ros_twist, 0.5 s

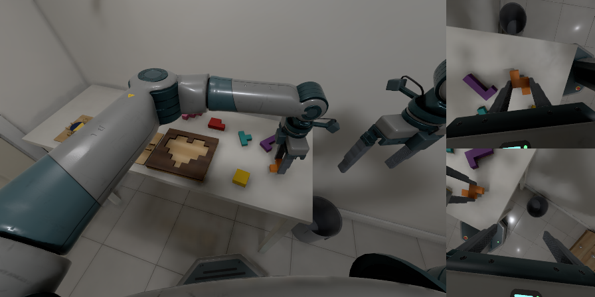R 359 -429 148, 0 0 -100, 0 -100 0, 128. L 449 -237 46, 0 0 -100, -99 12 0, 46. Camera 129 -11 568, 61 -6 -79, -10 -100 0

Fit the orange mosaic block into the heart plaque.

right_twist: {linear: {x: 0.000, y: 0.000, z: 0.000}, angular: {x: 0.00, y: 0.00, z: 0.00}}
right_gripper: {position: 0.128}
left_twist: {linear: {x: 0.021, y: 0.065, z: 0.050}, angular: {x: -0.01, y: 0.01, z: 0.26}}
left_gripper: {position: 0.035}
